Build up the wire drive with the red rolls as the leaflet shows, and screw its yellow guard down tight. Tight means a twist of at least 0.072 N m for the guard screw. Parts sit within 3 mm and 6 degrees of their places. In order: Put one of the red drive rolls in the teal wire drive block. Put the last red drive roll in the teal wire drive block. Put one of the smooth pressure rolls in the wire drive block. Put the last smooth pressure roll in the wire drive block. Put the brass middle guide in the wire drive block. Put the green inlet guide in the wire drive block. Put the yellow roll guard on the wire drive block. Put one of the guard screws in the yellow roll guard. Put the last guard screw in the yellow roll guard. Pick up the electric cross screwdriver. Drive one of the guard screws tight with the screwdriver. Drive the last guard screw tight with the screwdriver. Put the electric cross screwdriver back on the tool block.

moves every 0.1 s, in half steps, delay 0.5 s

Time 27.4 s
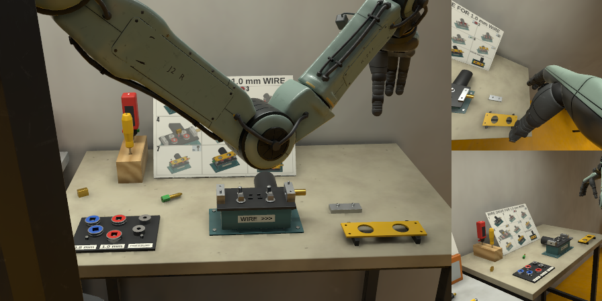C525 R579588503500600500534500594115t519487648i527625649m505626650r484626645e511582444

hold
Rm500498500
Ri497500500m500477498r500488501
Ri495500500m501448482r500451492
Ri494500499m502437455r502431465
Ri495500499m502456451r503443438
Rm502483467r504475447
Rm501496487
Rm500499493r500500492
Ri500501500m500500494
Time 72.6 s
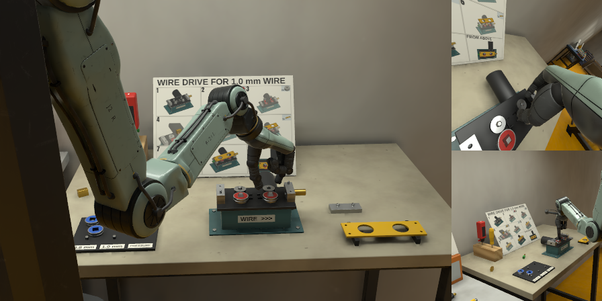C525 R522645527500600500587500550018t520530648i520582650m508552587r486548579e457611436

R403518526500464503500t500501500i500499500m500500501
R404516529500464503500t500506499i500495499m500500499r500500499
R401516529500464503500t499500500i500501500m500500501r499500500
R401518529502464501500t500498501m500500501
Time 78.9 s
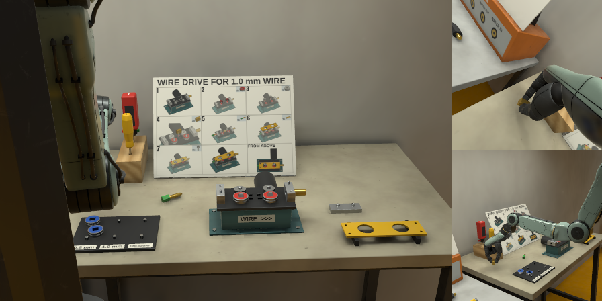C525 R405658556499600501453499588000t519542649i522569650m508554576r486551568e438608447

R598482470498512499500
R599484468498512499500
R599482468498512499500
R599482468498510499500
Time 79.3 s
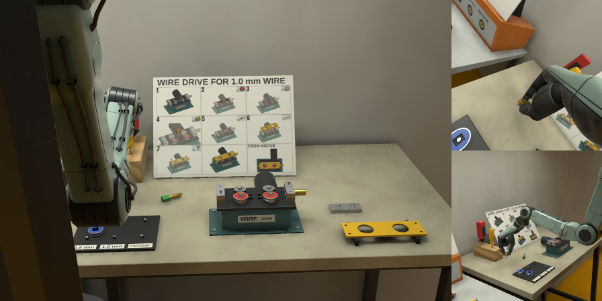C525 R426653550500600500462499592001t519542649i522569650m508554576r486551567e444611439

R599482471498512499500
R600482469498512499500
R599482468498512499500
R599482468498512499500
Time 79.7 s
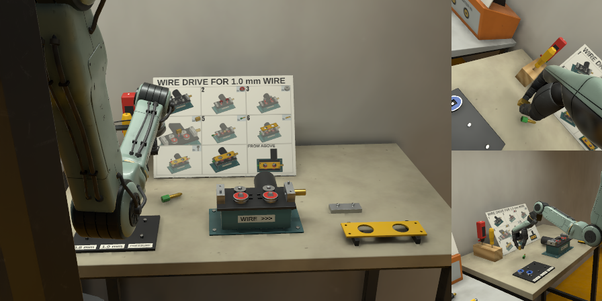C525 R448649543499600500470499595001t519542649i522569650m508554576r486551567e448612433

R599482471498512499500
R599482471498512499500
R599480468498512499500
R599480468498512499500t505519494i503481493
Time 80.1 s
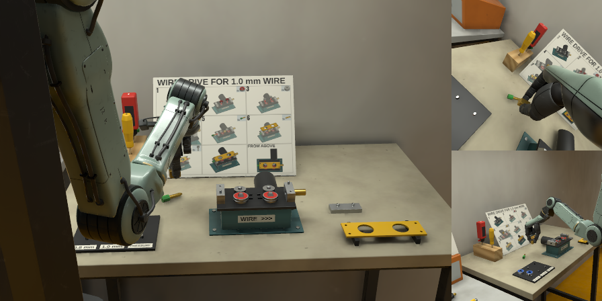C525 R470645537499600500479499598001t519542649i522569650m508554576r486551567e451612431

R598484470498512499500
R596494471498514499500
R577514477498514499500
R547536486500512497500
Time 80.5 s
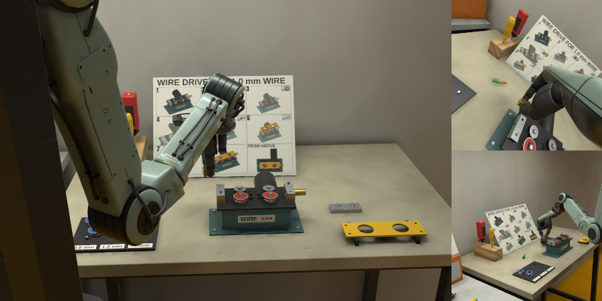C525 R492641530499600500488500599001t519542649i522569650m508554576r486551567e457611432

R522546492500508497500
R505538497
R498522499500502500500
hold
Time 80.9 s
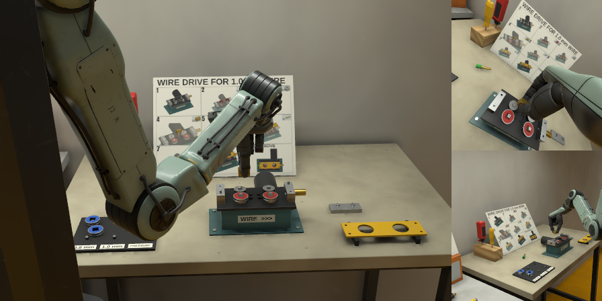C525 R512640524499600500498500600001t520542649i521569651m508554576r486551567e464610434

R500502500
hold
hold
hold
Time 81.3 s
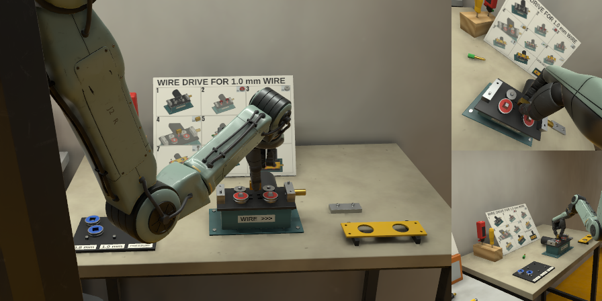C525 R515648523499600500502500600001t520542649i521569651m508554576r486551567e463611432

hold
hold
R500506500
R500512500500498500500
R498516499
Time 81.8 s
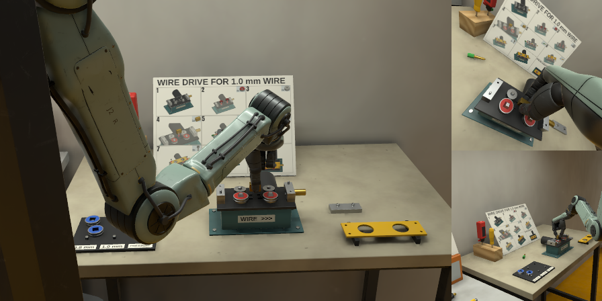C525 R515648523499600500502500600001t520542649i521569651m508554576r486551567e462611432

R500516500
R500514500
R500512500
hold
R500502500
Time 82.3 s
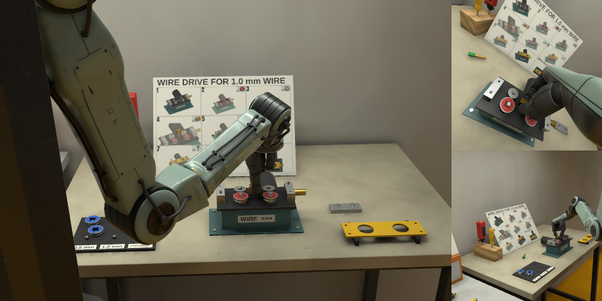C525 R515650523499600500501500600001t520542649i521569651m508554576r486551567e462611432

hold
hold
Rt502510497i502490497
Rt500499500i500499500
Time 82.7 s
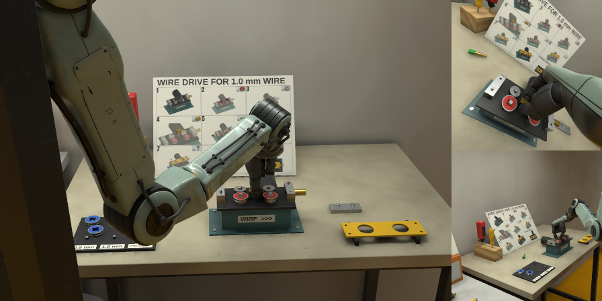C525 R515653523499600500501500600001t520542649i521569651m508554576r486551567e462611431

Ri500501500
hold
Rt501500500i500501500
Rt501499500
Rt500495499i499505499m500500501r500500501
Rt500491500i499510499m500501504r500498506
